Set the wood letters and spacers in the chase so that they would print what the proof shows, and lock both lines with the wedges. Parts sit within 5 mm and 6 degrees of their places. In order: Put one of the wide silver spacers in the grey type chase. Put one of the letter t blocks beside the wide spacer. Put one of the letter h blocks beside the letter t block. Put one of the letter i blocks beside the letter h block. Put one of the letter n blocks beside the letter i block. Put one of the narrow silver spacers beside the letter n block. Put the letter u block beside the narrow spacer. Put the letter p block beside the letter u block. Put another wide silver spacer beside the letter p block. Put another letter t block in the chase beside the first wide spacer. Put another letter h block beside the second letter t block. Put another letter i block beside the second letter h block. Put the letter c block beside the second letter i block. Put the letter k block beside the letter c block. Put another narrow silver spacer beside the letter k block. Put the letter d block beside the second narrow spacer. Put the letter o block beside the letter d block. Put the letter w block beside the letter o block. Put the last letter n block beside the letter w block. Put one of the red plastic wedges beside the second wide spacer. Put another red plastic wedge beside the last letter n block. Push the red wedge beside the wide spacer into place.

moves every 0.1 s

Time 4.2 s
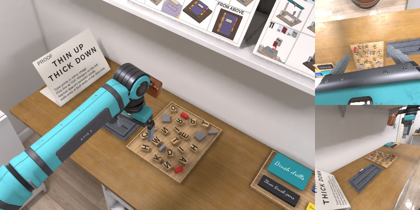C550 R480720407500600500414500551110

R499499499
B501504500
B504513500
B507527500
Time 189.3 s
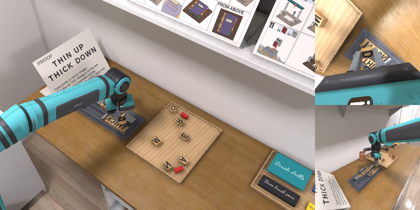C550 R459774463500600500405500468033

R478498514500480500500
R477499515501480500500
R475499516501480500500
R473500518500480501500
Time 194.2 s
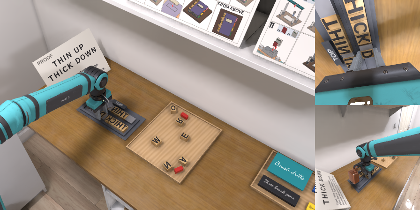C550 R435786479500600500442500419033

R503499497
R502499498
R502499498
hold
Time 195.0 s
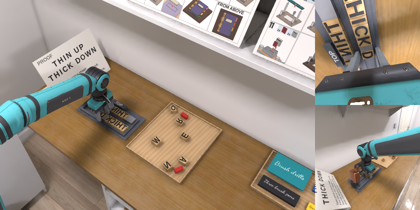C550 R437786478500600500443500418044

hold
hold
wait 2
R500492500
R500485500500500500505
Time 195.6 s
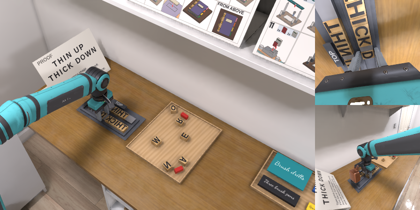C550 R437786478500600500443500418039

R505478501500499500500
R513475501500497500500
R529477504501494500500
R542482505500492500500
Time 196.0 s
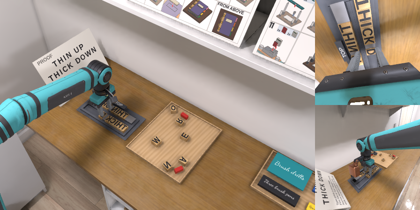C550 R442777479500600500446500416044

R551489506500489500500
R553495505500487500505
R553498504500485499500
R552499503500484499500
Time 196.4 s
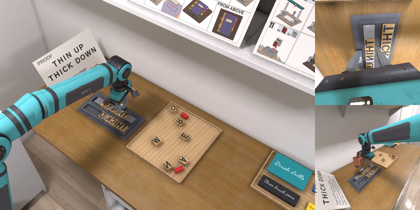C550 R461775482499600500460500408049

R553498505500483499497
R553499507500483499500
R553499507500482499500
R552500506500483499500
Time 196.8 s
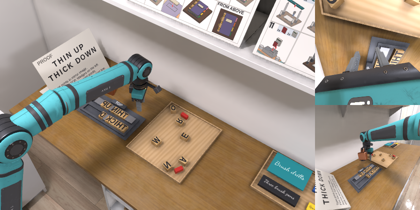C550 R482775484500600500483500402046

R552499505500484499500
R553500506500486499500
R553501506500488500500
R551503506500490500500
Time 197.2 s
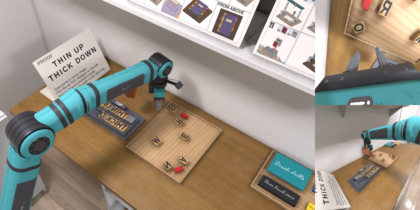C550 R502775487499600500502500400046

R544507505500493499500
R534510504500495499500
R519513503500497499500
R507515501
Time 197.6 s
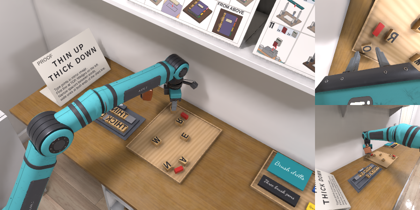C550 R517779489499600500510500401046

R500514500
R498513499
R498511499
R499508499
